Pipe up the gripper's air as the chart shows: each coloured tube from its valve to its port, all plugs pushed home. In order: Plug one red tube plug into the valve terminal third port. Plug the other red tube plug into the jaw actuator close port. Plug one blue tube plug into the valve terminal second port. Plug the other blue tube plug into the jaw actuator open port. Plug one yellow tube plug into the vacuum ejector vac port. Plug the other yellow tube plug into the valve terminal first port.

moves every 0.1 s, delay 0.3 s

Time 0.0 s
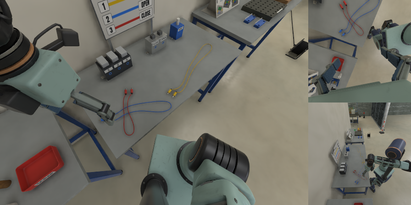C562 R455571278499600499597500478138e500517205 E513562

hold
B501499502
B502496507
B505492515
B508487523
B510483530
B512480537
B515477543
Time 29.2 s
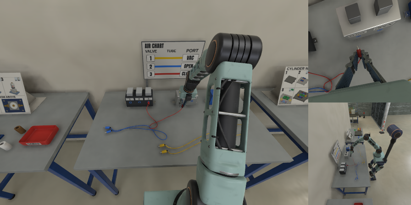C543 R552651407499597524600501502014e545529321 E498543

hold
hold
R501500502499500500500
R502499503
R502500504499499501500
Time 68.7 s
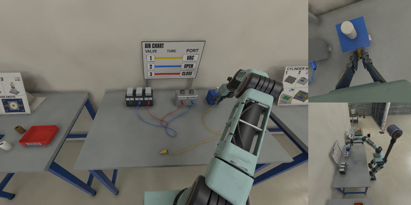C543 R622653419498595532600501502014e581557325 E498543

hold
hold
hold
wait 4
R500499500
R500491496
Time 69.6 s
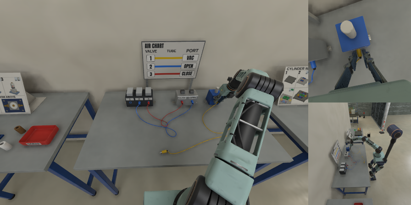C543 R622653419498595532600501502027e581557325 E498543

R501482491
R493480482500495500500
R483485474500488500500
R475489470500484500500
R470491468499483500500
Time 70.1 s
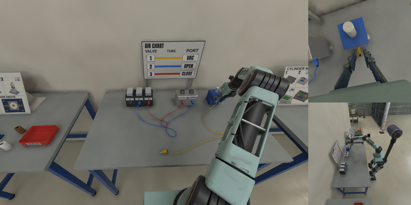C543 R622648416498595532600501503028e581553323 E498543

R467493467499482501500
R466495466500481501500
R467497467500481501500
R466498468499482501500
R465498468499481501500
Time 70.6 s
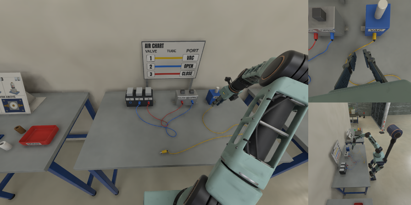C543 R606643399489595531594500533028e580535310 E498543

R466498469499481500500
R465499471499482500500
R463501473499482501500
R463502473499482501500
R463502472499481501500
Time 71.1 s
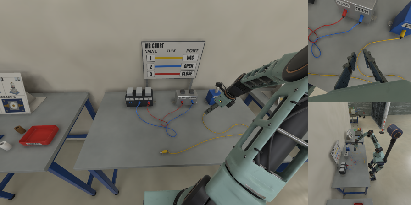C543 R588642382480595525577499564028e578525298 E498543

R463502470499481501500
R464502470500481501500
R465502471500482501500
R464503471499482501500
R463504471499481500500
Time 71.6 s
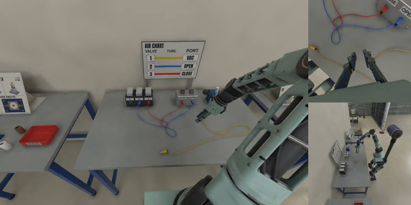C543 R567643366472595516550500586028e574518291 E498543

R463504471500481500500
R464505471500482501500
R464506471499482501500
R464508471499482501500
R464509471499482500500
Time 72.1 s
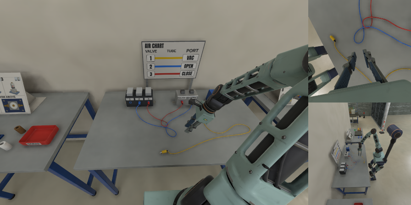C543 R548645350468595506518500598028e570514287 E498543

R465512471500482500500
R465514472500482501500
R471514477499487501500
R480512484500493500500
R489507491
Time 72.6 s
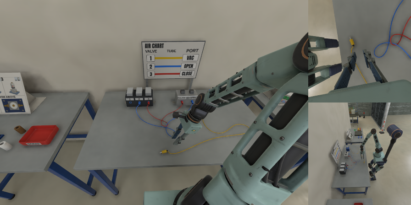C543 R528650334468595495484500599028e566513288 E498543

R496502496
hold
hold
R497510500499500501500
R493519500
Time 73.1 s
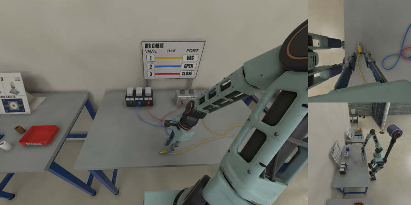C543 R520654328469595491474500597028e564514292 E498543

R492521499
R493518498
R495511498
R498505500
R499502500
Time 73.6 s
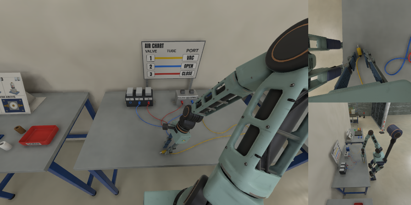C543 R517662328468594490474501597028e566519299 E498543

R500501500
hold
R500500500500500500472
R500500500
hold
hold
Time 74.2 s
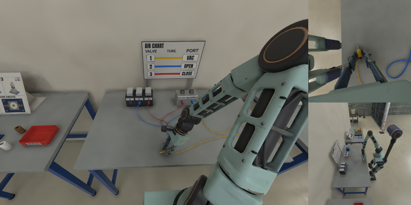C543 R516664327468594491474501597028e566521303 E498543

hold
hold
hold
hold
R500492500
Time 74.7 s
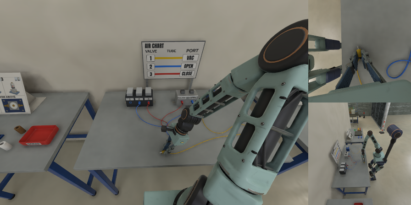C543 R516664327468594491474501597014e566521303 E498543

R499483502500501500500
R494478507500506500500
R487478513500513500500
R481480517499517500500
R478482521500518501500
R477485523500518501500
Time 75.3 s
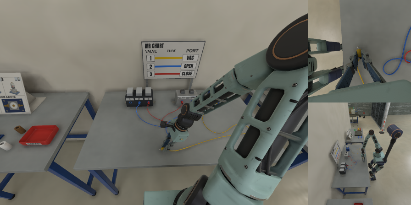C543 R515657330468594493481501598014e564517298 E498543

R477488524500519501500
R476491525500519500500
R475492527500519500500
R474493528501518500500
R476495527501518500500
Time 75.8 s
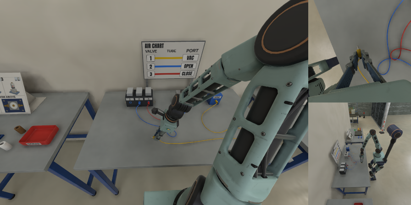C543 R503648341467594504515502599014e553511294 E498543

R476496526501519500500
R475496526500519500500
R475497526500519500500
R475498526501519500500
R475499526501519500500
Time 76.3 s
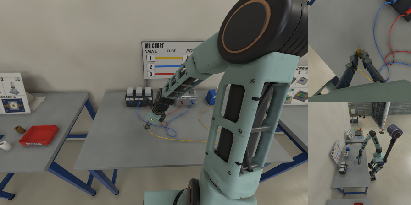C543 R489645356471594515549501587014e539511298 E498543

R475500526501519500500
R476501527501519500500
R477501527501519500500
R477501527500519500500
R477502528500519500500
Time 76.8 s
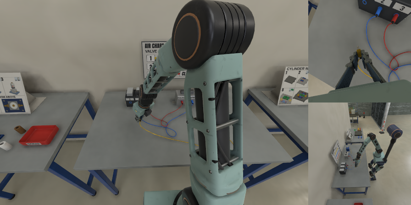C543 R475645370478594524576502565014e521513301 E498543

R479504528501519499500
R480506528501519499500
R480506528501518500500
R481507529501518500500
R482509531501517500500
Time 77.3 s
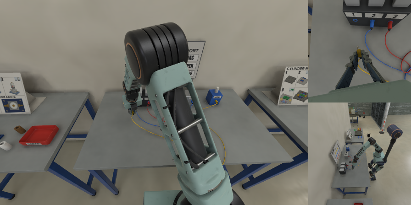C543 R463646386488595530594501534014e500521304 E498543

R483511532501514500500
R489512530501509501500
R494511525501503501500
R499507515
hold
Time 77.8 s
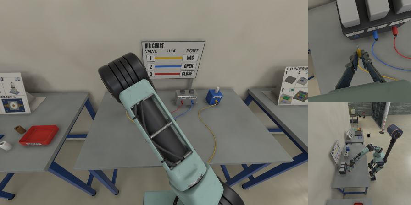C543 R453651402498595532600500504014e483536309 E498543

hold
hold
hold
hold
R501499501499500500500
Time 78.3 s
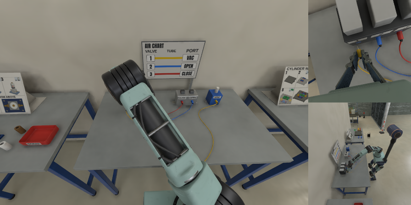C543 R453654407498594533600501503014e482543314 E498543

R503499502
R504499502499501499500
R503499502
R502500503
R501500505
R499500506
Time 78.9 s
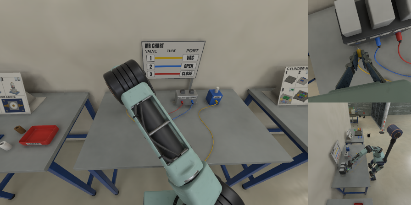C543 R454653408499595532600501502014e482543314 E498543

R499500506
R500500505
R500499506
R499499507
R499499508
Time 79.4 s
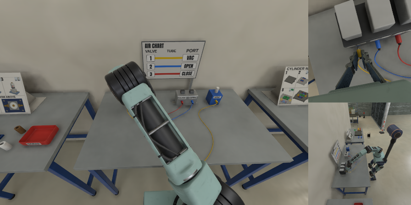C543 R454653410499595532600500502014e482545316 E498543

R499499508
R499499509
R499499511
R499499512
R499499513
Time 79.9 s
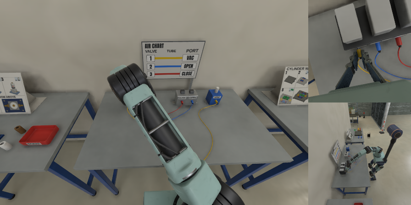C543 R454653413500595530600500502014e483547318 E498543

R499499513
R500501501500500500500
R499500499502500501500
hold
R500500499500500500500
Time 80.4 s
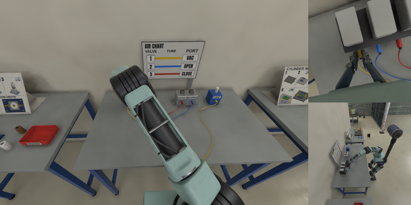C543 R454653415500596529600500502015e483549321 E498543

hold
hold
R499499499501500500500
hold
hold
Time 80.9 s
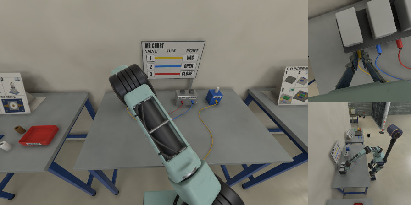C543 R454653414499595531600500502014e483548319 E498543

R499499499500500500514
hold
hold
hold
R500499499
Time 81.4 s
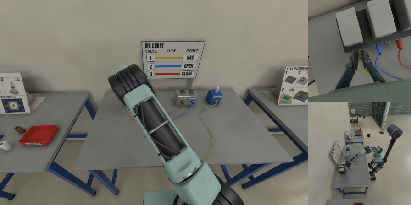C543 R454653414500595532600500502014e483547318 E498543

R501491495
R501481490
R501472482
R500469476500500500540
R501467470500500500540
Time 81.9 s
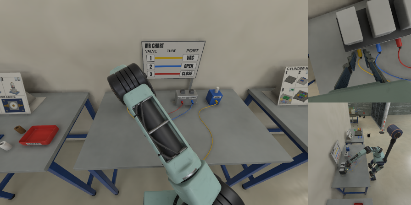C543 R454652413500595532600500502028e483546317 E498543

R501467467499500500540
R501467465499500500540
R501468465499500499537
R502467465
R502467466
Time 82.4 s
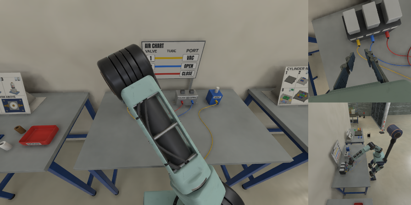C543 R454635399498595532600501502045e486529304 E498543

R503473472
R501482481
R500492491
hold
R500500500
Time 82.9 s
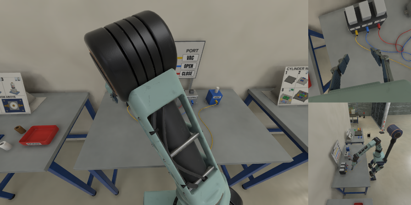C543 R455618381499595532600501502082e493515288 E498543

R500500500500500500500
hold
hold
hold
hold
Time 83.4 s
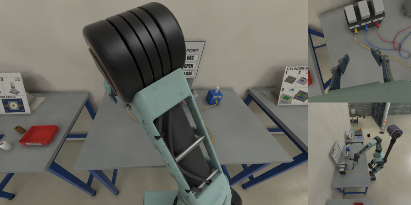C543 R455616379499595532600500502082e494514286 E498543

hold
hold
hold
hold
hold
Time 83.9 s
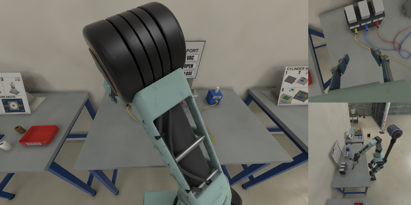C543 R455616379499595532600500502082e494514286 E498543

hold
hold
hold
hold
hold
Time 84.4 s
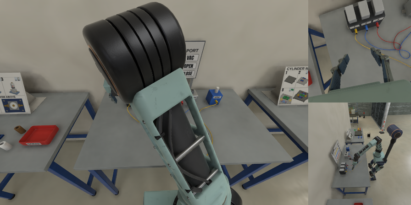C543 R455616379499595532600500502082e494514286 E498543

done
